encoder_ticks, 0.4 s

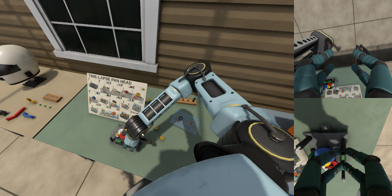R joints 84 36 -119 125 -126 59 147, 342 -63 85, 17 16 -97, -70 72 0, 8, tips 19 -12 131, 19 13 131, -19 6 128, -19 -6 128. L joints 95 120 -67 126 -75 113 44, 236 473 371, 0 0 -100, 82 57 0, 40, tips 19 28 131, 19 -28 131, -19 -28 131, -19 27 131. Torso joints 798. Base. Head -30 48. Camera 120 -38 677, 58 -34 -74, -50 -87 0
3005,2458,695,3473,611,2720,3716,8,19,-12,131,19,13,131,-19,6,128,-19,-6,128,3128,3414,1281,3485,1190,3329,2545,40,19,28,131,19,-28,131,-19,-28,131,-19,27,131,798,0,0,2048,1707,2594

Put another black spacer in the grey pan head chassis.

2973,2448,684,3444,575,2704,3720,0,19,-4,128,19,-1,125,-19,0,126,-19,1,125,3127,3413,1281,3485,1190,3329,2545,40,19,28,131,19,-28,131,-19,-28,131,-19,29,131,798,0,0,2048,1707,2594
